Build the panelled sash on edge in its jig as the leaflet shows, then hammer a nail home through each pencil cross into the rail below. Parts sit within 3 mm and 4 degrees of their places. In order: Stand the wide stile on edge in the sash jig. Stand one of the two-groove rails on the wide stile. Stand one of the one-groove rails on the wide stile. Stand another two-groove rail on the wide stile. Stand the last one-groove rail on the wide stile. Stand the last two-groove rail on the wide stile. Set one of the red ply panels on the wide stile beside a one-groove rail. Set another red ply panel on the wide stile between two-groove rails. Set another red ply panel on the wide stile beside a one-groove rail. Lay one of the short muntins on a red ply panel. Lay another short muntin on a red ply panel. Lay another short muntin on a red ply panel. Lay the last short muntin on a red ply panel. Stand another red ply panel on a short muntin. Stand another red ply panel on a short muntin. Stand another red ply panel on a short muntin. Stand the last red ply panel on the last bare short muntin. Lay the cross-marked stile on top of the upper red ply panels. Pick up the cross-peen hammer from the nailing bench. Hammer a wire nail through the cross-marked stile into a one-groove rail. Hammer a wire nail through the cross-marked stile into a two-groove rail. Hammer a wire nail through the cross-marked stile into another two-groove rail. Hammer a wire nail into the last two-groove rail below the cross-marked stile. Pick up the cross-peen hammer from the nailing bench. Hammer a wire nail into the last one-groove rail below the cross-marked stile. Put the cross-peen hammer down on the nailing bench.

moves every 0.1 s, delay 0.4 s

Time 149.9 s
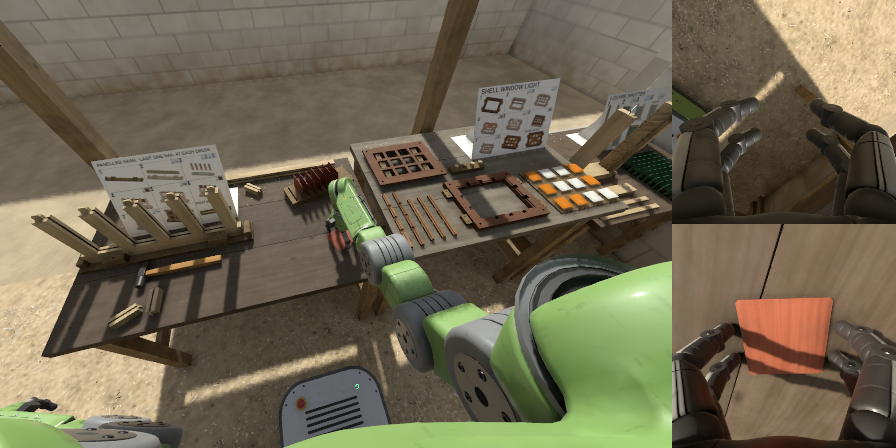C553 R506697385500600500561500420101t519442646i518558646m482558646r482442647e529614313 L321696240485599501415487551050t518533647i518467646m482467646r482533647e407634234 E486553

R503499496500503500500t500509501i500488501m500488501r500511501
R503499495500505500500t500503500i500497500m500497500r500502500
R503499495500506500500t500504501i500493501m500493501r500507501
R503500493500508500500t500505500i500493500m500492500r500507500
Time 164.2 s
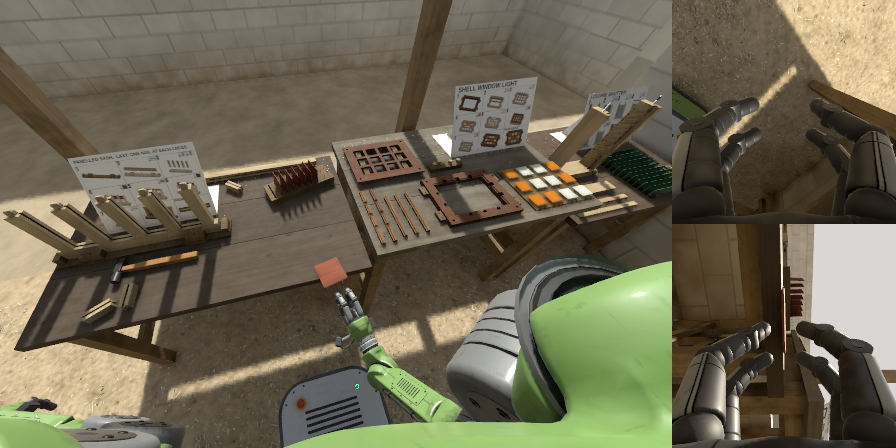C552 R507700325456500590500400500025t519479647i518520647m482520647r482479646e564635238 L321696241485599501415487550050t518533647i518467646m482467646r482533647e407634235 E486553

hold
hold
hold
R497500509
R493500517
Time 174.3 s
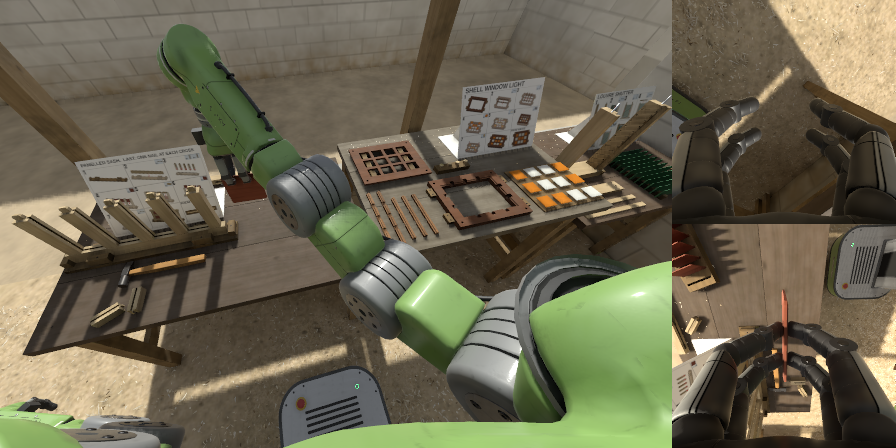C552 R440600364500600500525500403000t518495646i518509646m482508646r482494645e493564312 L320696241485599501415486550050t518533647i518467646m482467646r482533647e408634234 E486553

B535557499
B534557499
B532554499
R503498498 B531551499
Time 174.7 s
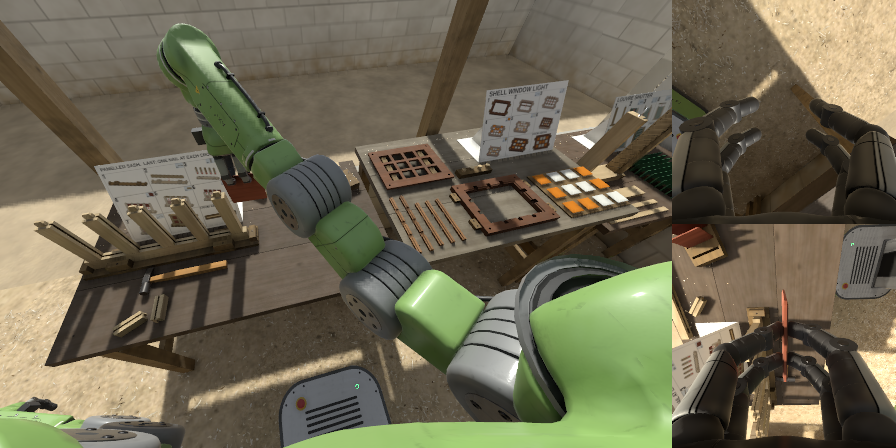C552 R441601364501600500525500403000t518495646i518509646m482508646r482494645e492564312 L321697240485599501415487550050t518533647i518467646m482467646r482533647e408634234 E486553

B528546500
B524540500
B519532499
B515525499
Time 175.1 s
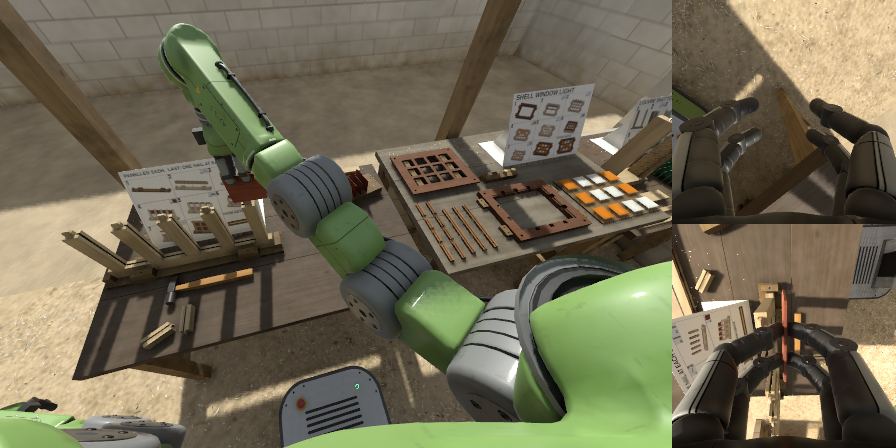C553 R442601363501600500524500403000t518495646i518509646m482508646r482494645e493564311 L322697240485599501415487550050t518533647i518467646m482467646r482533647e409634234 E486553

B510516500
hold
hold
hold
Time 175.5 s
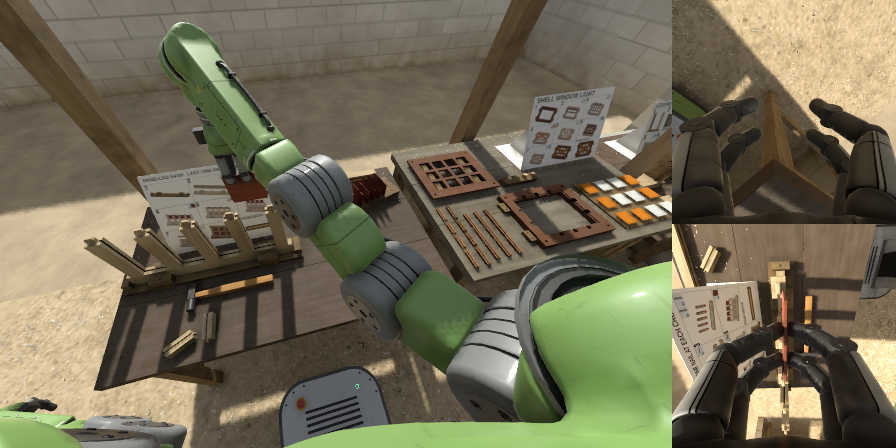C553 R442601363501600500524500403000t518495646i518509646m482508646r482494645e494564311 L322697240485599501415487550050t518533647i518467646m482467646r482533647e410634234 E486553

hold
hold
hold
hold
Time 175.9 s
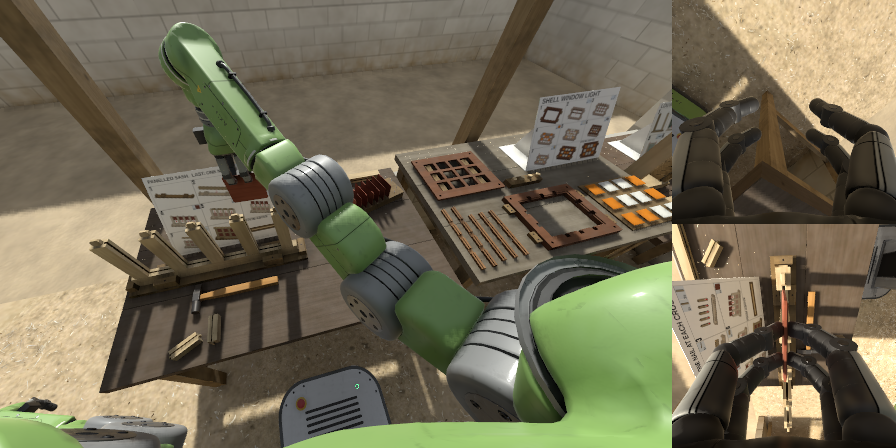C552 R442600364501600500524500403000t518495646i518509646m482508646r482494645e493564311 L322696240485599501415486550050t518533647i518467646m482467646r482533647e408634234 E486553

hold
hold
hold
hold
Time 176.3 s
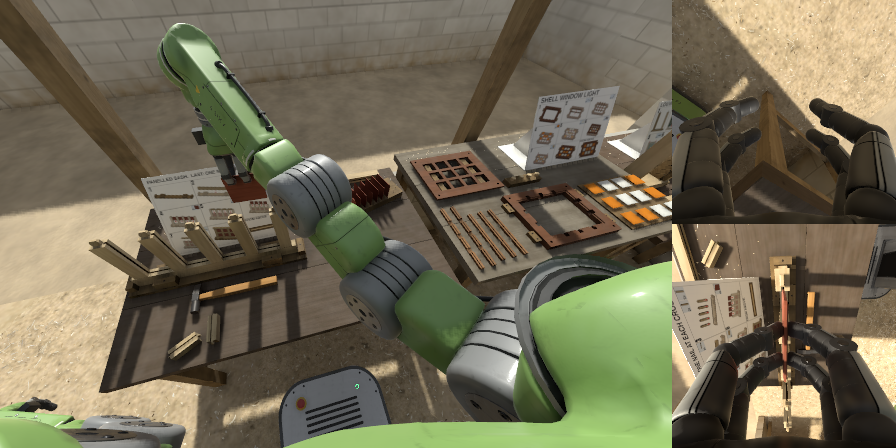C552 R441601364501600500525500403000t518495646i518509646m482508646r482494645e493564312 L321697240485599501415487551050t518533647i518467646m482467646r482533647e408634234 E486553

R501510498
R499520498e500514499
R500523498500499500500e500514498
R500518499e501509499
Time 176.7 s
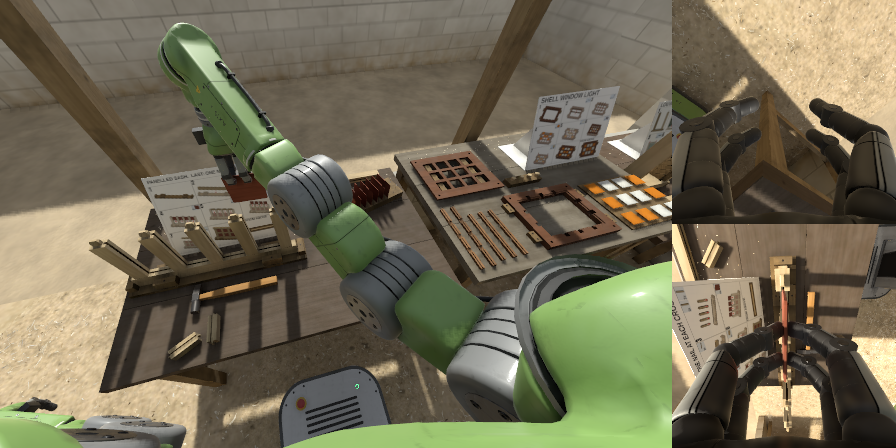C552 R441600364501600500524500403000t518495646i518509646m482508646r482494645e492564312 L321696240485599501415487550050t518533647i518467646m482467646r482533647e408634234 E486553

R501511499
hold
hold
hold
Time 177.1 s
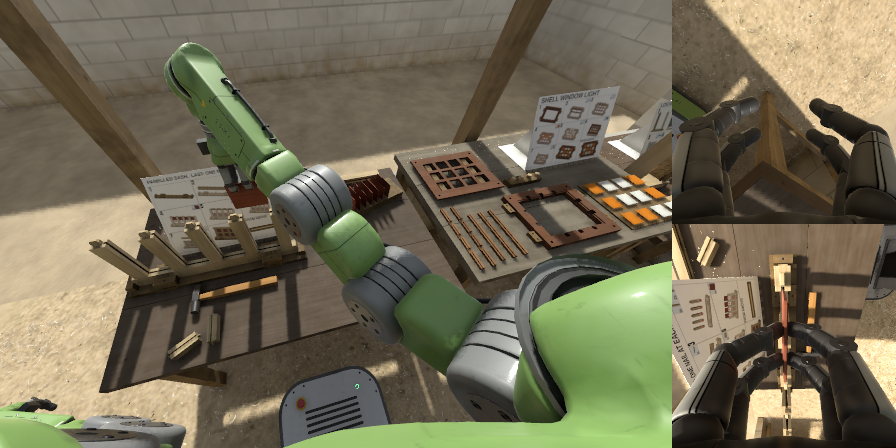C552 R441608363501600500525500403000t518495646i518509646m482508646r482494645e493568311 L321696240485599501415487550050t518533647i518467646m482467646r482533647e408634234 E486553

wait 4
R501507500499499500500
R501514500497498500500
R502517500
R502514500
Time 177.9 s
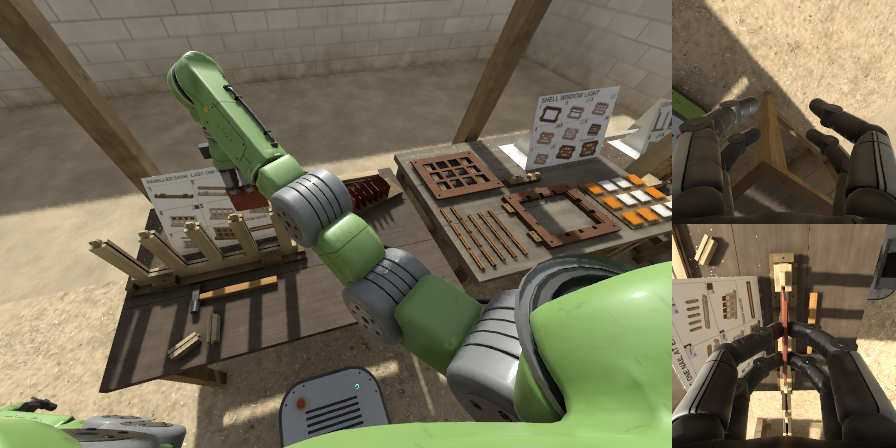C552 R441610363501600500525500403000t518495646i518509646m482508646r482494645e493569311 L321696240485599501415487550050t518533647i518467646m482467646r482533647e408634234 E486553

R502512499
R502511498
R502506498
hold
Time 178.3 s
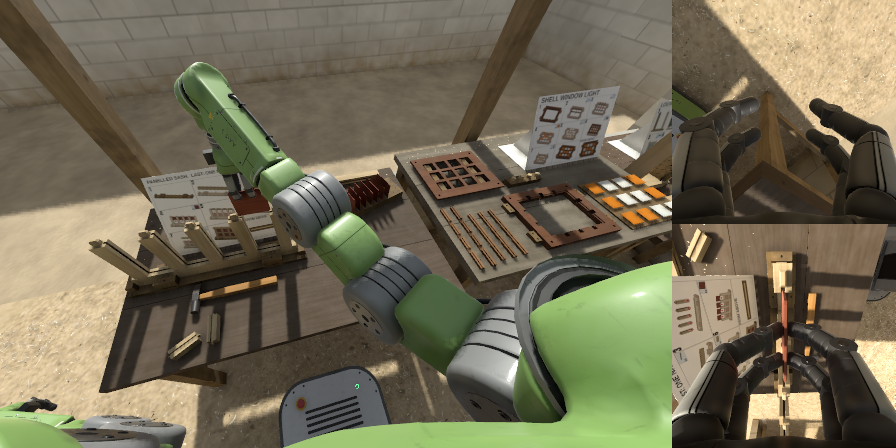C553 R440616364501600497527497404000t518495646i518509646m482508646r482494645e493573312 L321696240485599501415487550050t518533647i518467646m482467646r482533647e408634234 E486553

hold
R502513499
R502527499
R502538499
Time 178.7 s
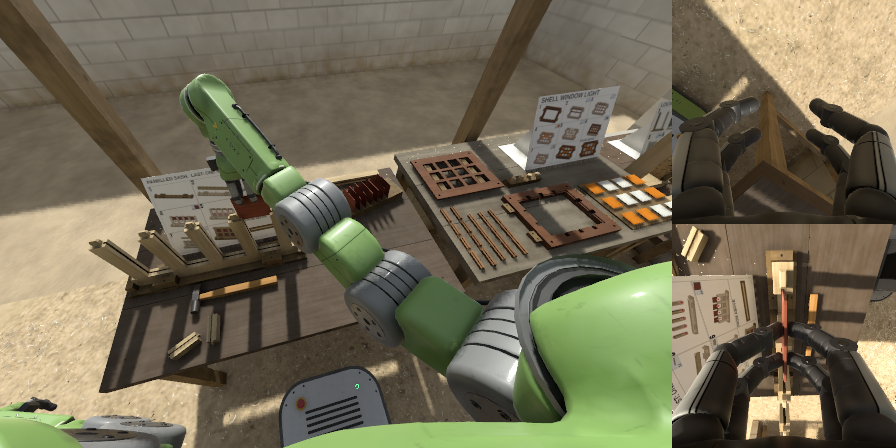C552 R440619364501600497527497404000t518495646i518509646m482508646r482494645e493575312 L321696240485599501415487550050t518533647i518467646m482467646r482533647e408634234 E486553

R501539499
R501541499
R501541498
R501540499
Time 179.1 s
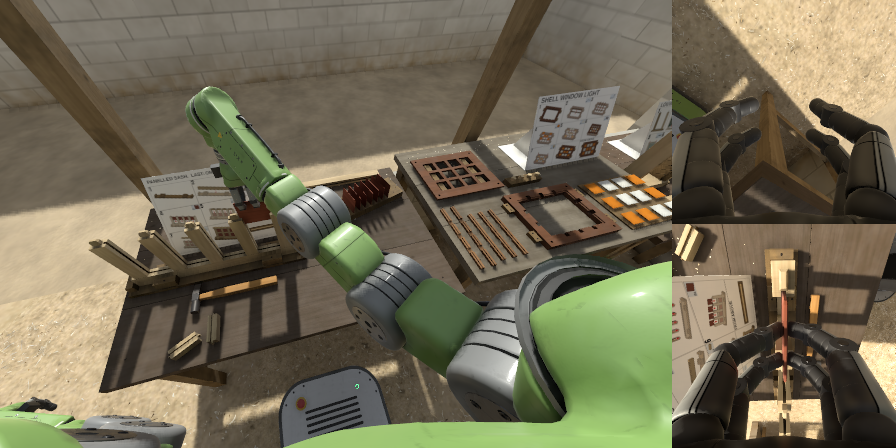C552 R440628364501600497527497404000t518495646i518509646m482508646r482494645e493582312 L321696240485599501415487550050t518533647i518467646m482467646r482533647e408634234 E486553

R502538499
R502532499
R502525499
R501518499
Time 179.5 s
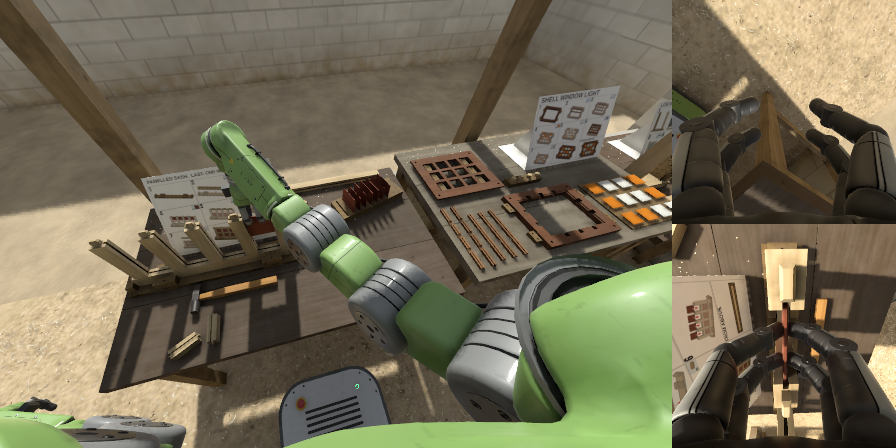C552 R440645364501600497527497404000t518495646i518509646m482508646r482494645e494593311 L321696240485599501415487550050t518533647i518467646m482467646r482533647e408634234 E486553

R501514499
R501508499
hold
hold
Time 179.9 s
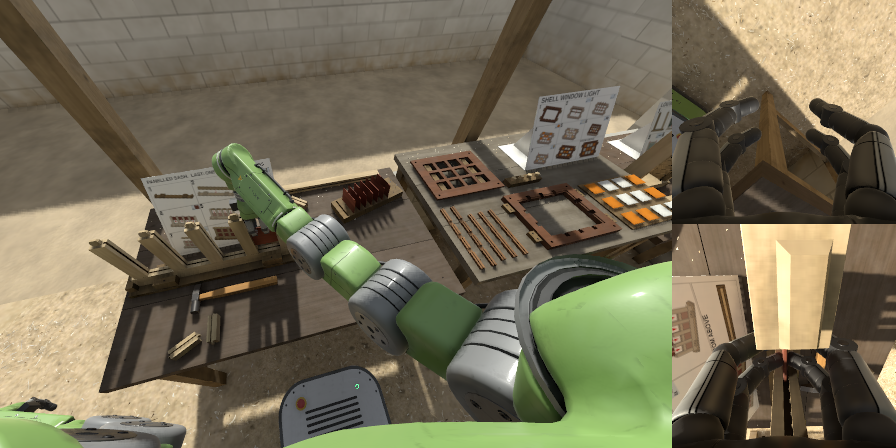C552 R440657364501600497527497404000t518495646i518509646m482508646r482494645e494597310 L321696240485599501415487550050t518533647i518467646m482467646r482533647e408634234 E486553

Rt501523486i500465477m500465477r500533476
Rt500508496i500487494m500487494r500513494
Rt500499500i500500501m500500501r500500501
Ri500501500m500501500r500499500
Rt500499499i500501499m500501499r500499499
Rt500499499i500501499m500501499r500499499
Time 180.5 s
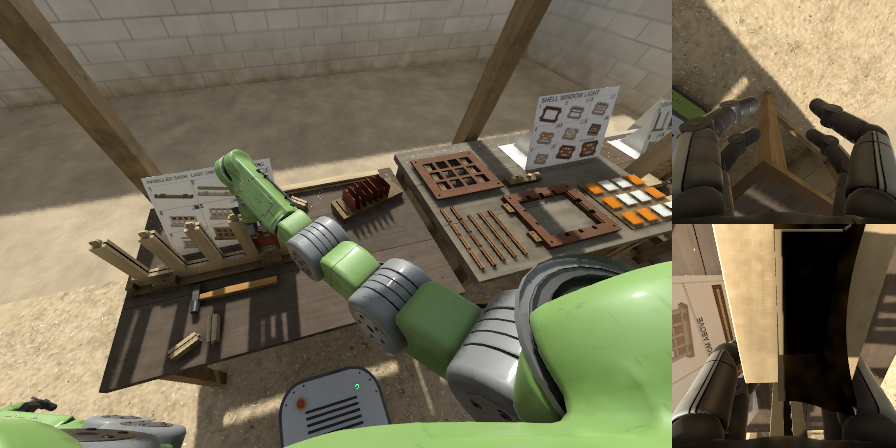C552 R440659364501600497527497404000t518495646i518509646m482508646r482494645e494598310 L321696240485599501415487550050t518533647i518467646m482467646r482533647e408634234 E486553

Rt500494499i500505499m500505499r500495499
Rt500490500i500508499m500508499r500491500
Rt500493501i500506500m500506500r500493501
Ri500502500
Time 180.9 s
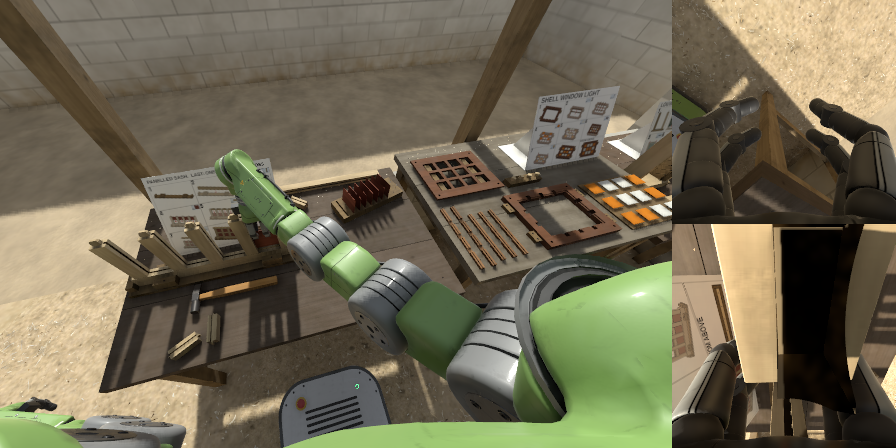C552 R440659364501600497527497404004t518492646i518511647m482511647r482491646e494598310 L321696240485599501415487550050t518533647i518467646m482467646r482533647e408634234 E486553

Rm500500501
hold
hold
hold
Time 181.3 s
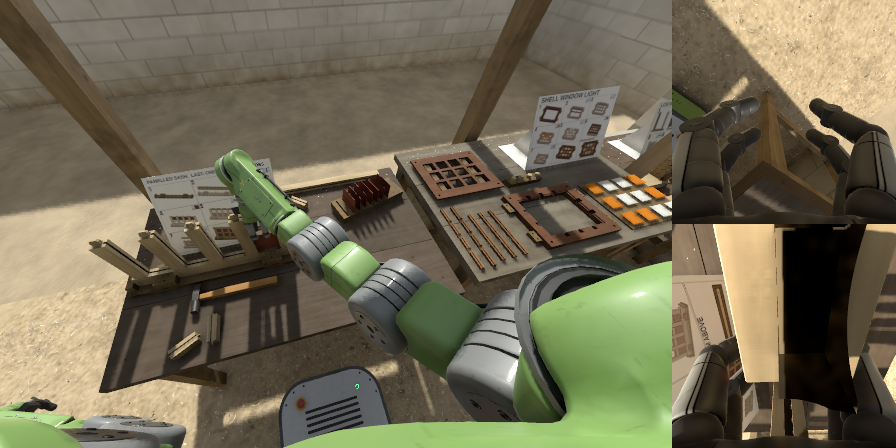C552 R440659364501600497527497404019t518483647i518518646m482517646r482484646e494598310 L321696240485599501415487550050t518533647i518467646m482467646r482533647e408634234 E486553

R502484498t500501499m500499499
R502468498t500506498i500493498m500491497r500508498
R502454499t500503500i500499501m500497500r500502500
R502448499t500503499i500496499m500496499r500504499
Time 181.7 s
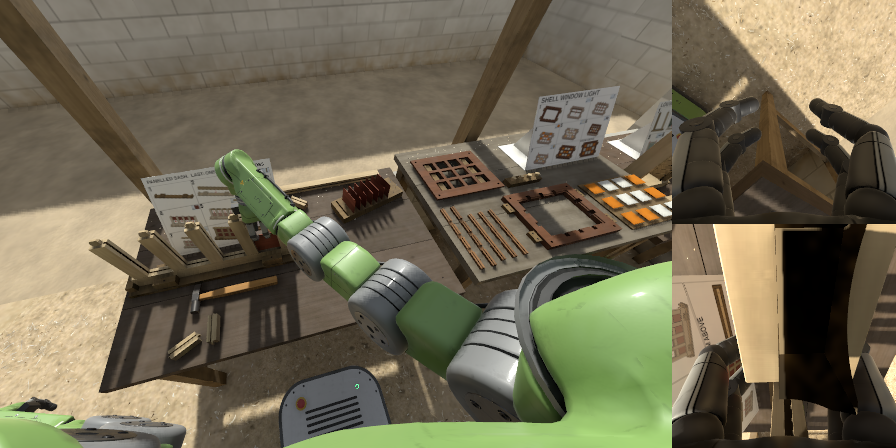C552 R440659364501600497527497404018t518483647i518517646m482517647r482483646e494598310 L321696240485599501415487550050t518533647i518467646m482467646r482533647e408634234 E486553

R502443499t500509497i500486495m500487495r500514495
R504444500500501499500t500499501i500500501m500502501r500499501
R515450509500507499500m500505502
R527461518500513499500i500507503
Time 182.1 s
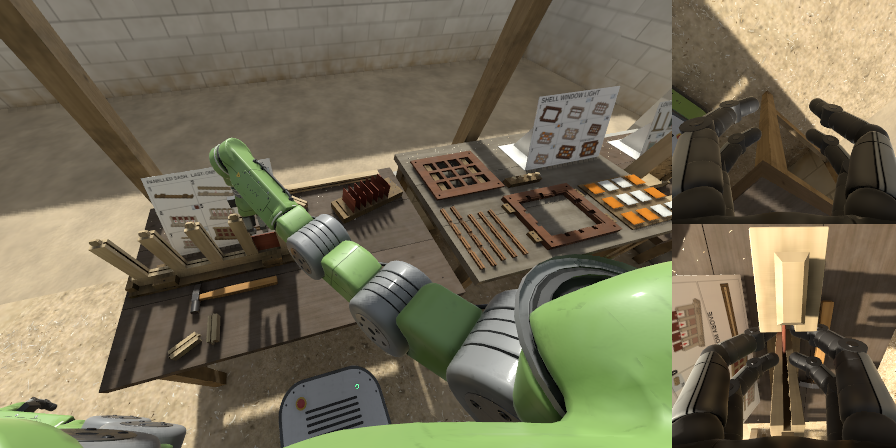C552 R440646364500600498527498404011t518487646i518514646m482512646r482487646e494593310 L321696240485599501415487550050t518533647i518467646m482467646r482533647e408634234 E486553

R540481527500519499500
R548502531500523500500
R552517531500524500500
R552523528500524500500
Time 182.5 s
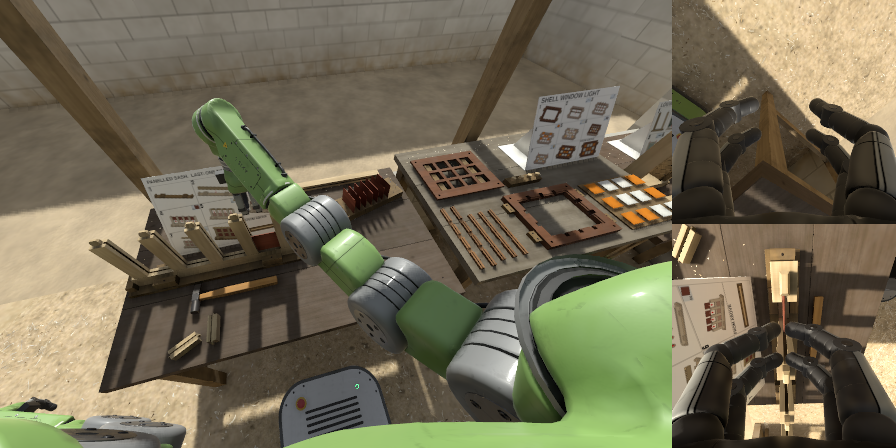C552 R444625367501600498521498402009t518487647i518512646m482512646r482488646e496581314 L322696241485599501415487550050t518533647i518467646m482467646r482533647e408634235 E486553

R551525524501524499500
R552525521501523499500
R554525518501523499500
R555525516501524500500
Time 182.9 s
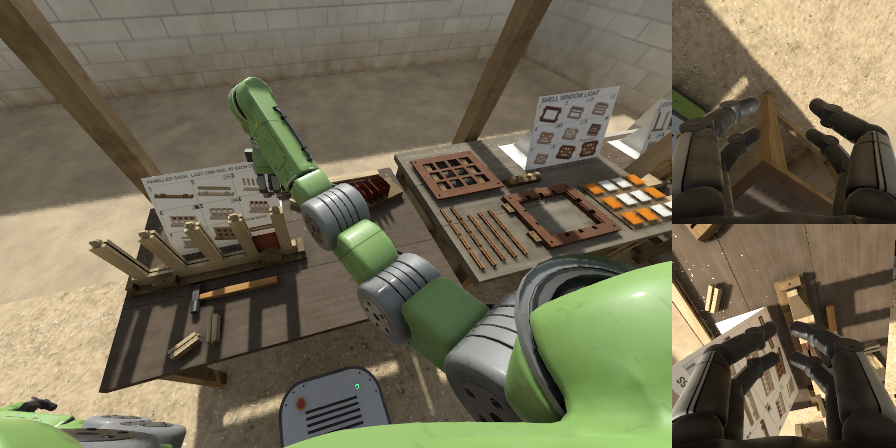C553 R462627379500600498489498401012t518486647i518514647m482514646r482486647e506587319 L321696240485599501415487550050t518533647i518467646m482467646r482533647e408634234 E486553

R556525514501524500500
R557526511500524500500
R555527508500524500500
R553529506501523500500
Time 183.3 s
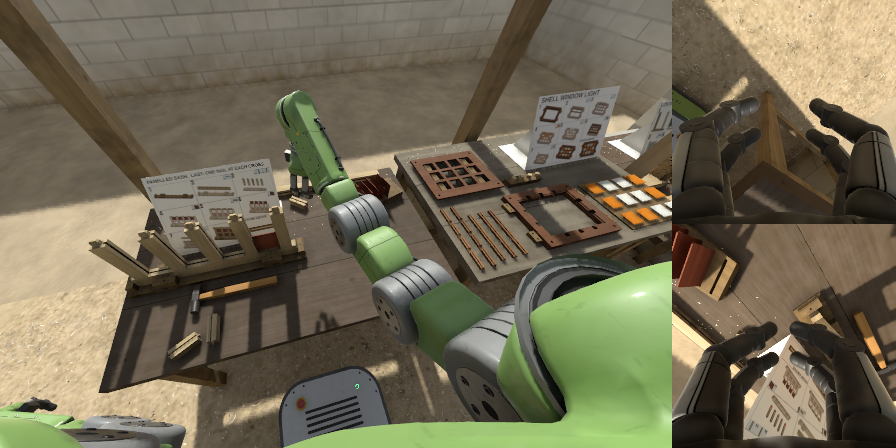C552 R483637388500600499457499410012t518486647i518514647m482514646r482486647e517597322 L321696240485599501415487550050t518533647i518467646m482467646r482533647e408634234 E486553

R548534503501520499500
R540538500501517499500
R529533499501512500500
R520525499500508500500
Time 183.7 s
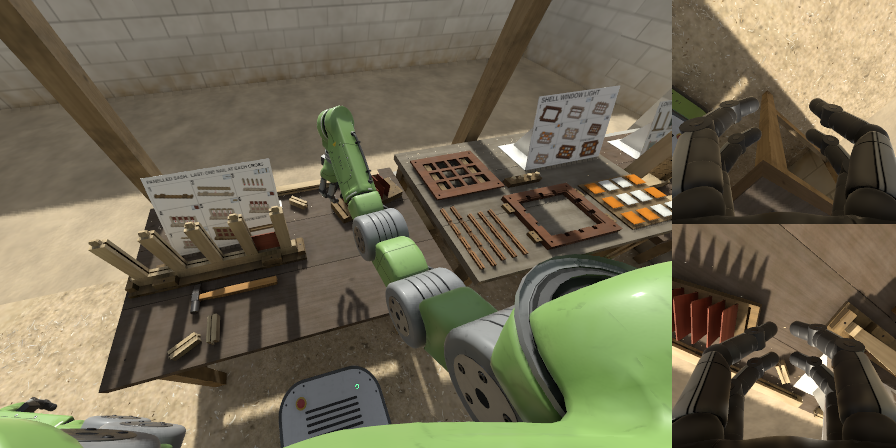C553 R505648393500600499429499430012t518486647i518514647m482514646r482486647e529607321 L321696240485599501415487550050t518533647i518467646m482467646r482533647e407634234 E486553

R511513499500504500500
hold
hold
R501499499
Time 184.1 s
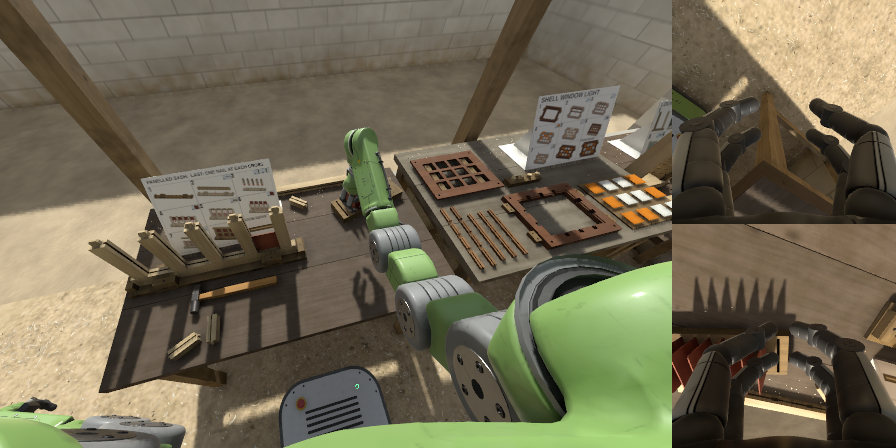C553 R520663393500600500415500447012t518486647i518514647m482514646r482486647e535615319 L321696240485599501415487550050t518533647i518467646m482467646r482533647e407634234 E486553

B501500500
B507500500
B519500501
B532499502
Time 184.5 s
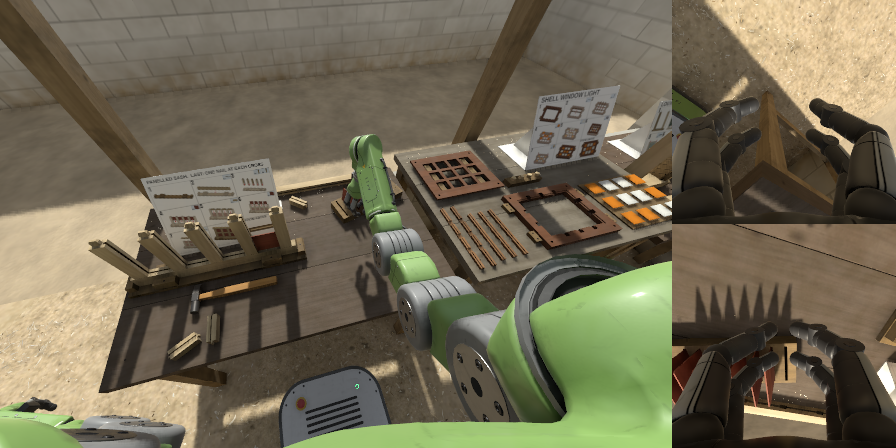C552 R522665393500600500414500449012t518486647i518514647m482514646r482486647e536616319 L321696240485599501415487550050t518533647i518467646m482467646r482533647e407634234 E486553

B542499502
B546499502
R501502503 B546500502
B540499502
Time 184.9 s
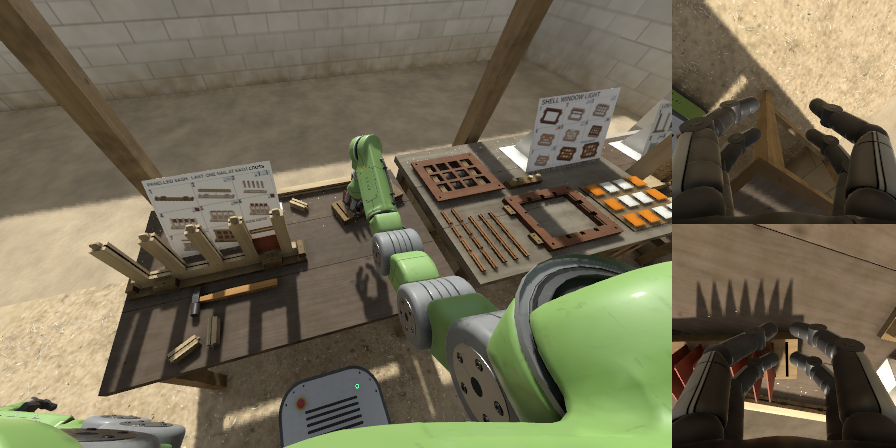C552 R521664395500600501414500449012t518486647i518514647m482514646r482486647e535616322 L321696242485599502415486550050t518533647i518467646m482467646r482533647e407634237 E486553

B530499502
B515500501
hold
hold
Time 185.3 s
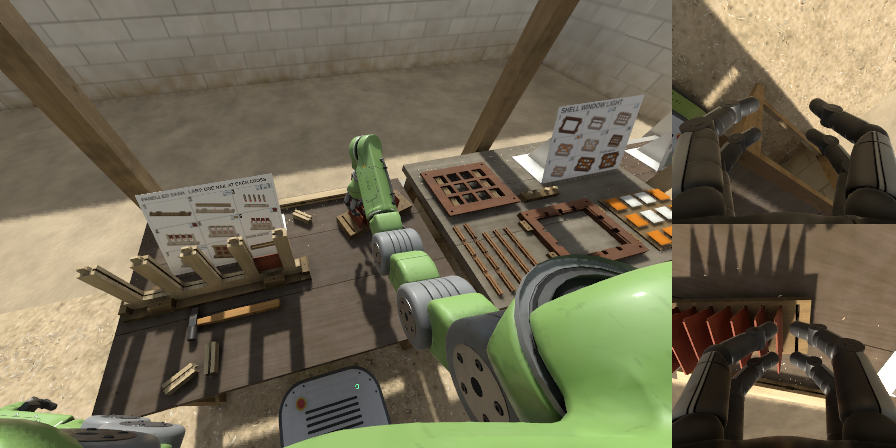C553 R522666393500600499414500449012t518486647i518514647m482514646r482486647e536615315 L321696240485599501415487551050t518533647i518467646m482467646r482533647e408634231 E486553

hold
hold
hold
hold
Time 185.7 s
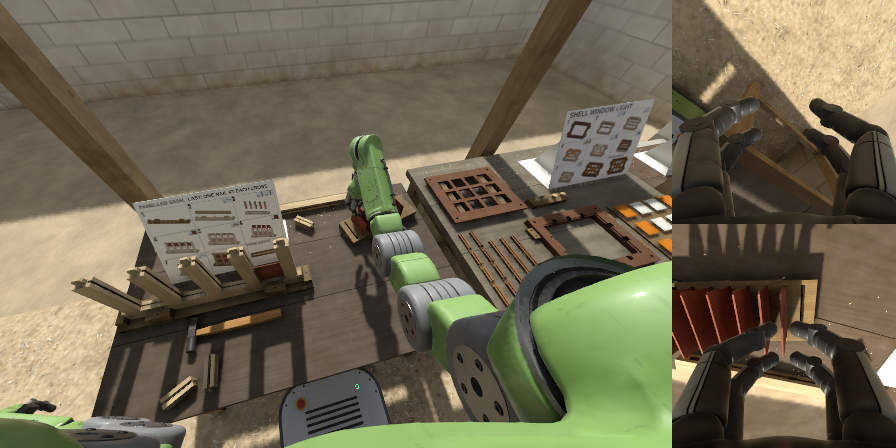C553 R522665393500600500414500449012t518486647i518514647m482514646r482486647e536616318 L321696240485599501415487550050t518533647i518467646m482467646r482533647e408634234 E486553

hold
hold
hold
hold
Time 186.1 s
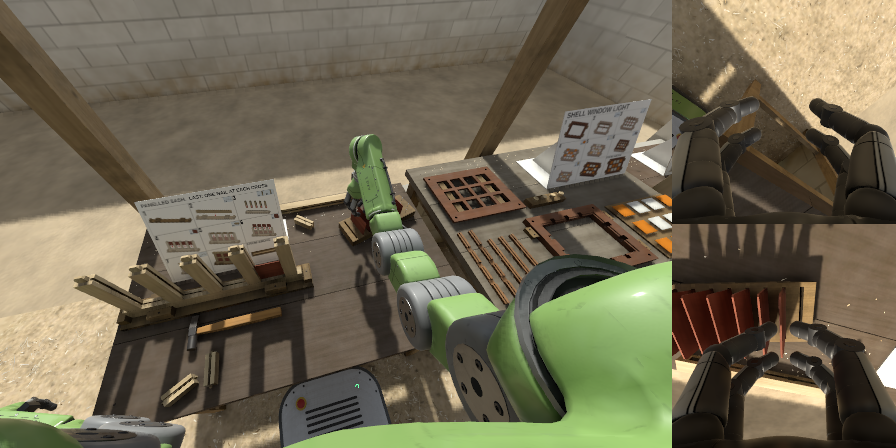C553 R522665393500600500414500449012t518486647i518514647m482514646r482486647e536616318 L321696240485599501415487551050t518533647i518467646m482467646r482533647e407634234 E486553

R502509498501501498500
R503519498502501496500
R503523497
R501519498
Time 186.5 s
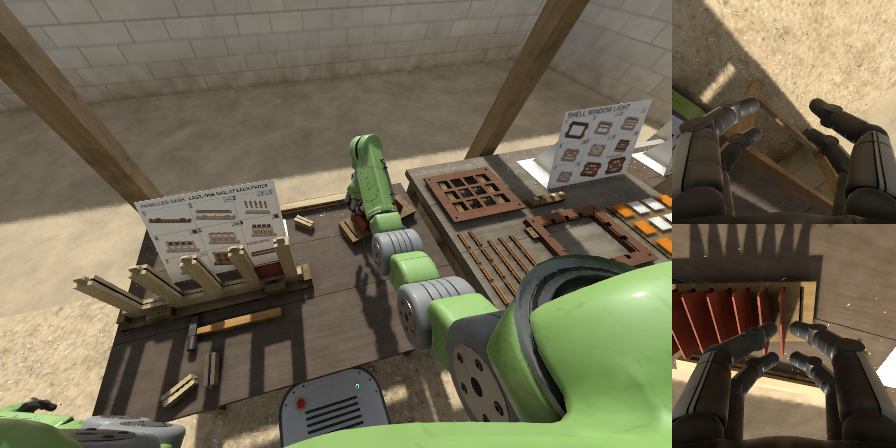C552 R522665393500600500414500449012t518486647i518514647m482514646r482486647e535616319 L321696240485599501415487550050t518533647i518467646m482467646r482533647e407634234 E486553

R499515497501500500500
R497511496
R497505497
hold
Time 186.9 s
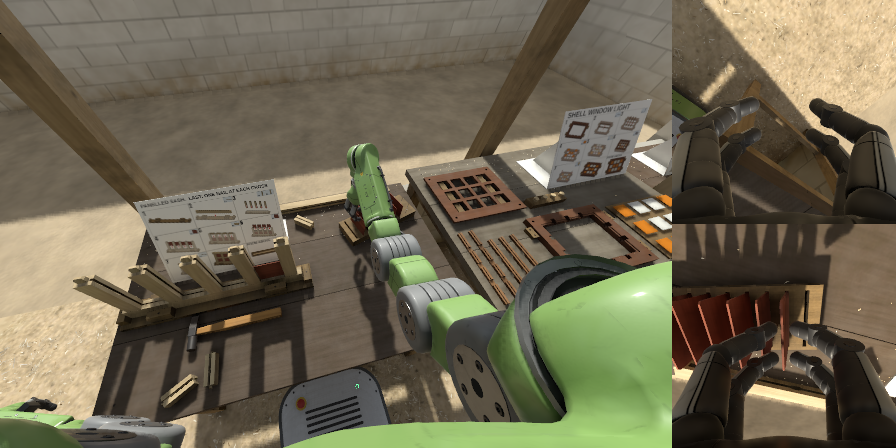C553 R523673393504600502414504450012t518486647i518514647m482514646r482486647e535619316 L321696240485599501415487551050t518533647i518467646m482467646r482533647e407634234 E486553

hold
R502500499
hold
hold
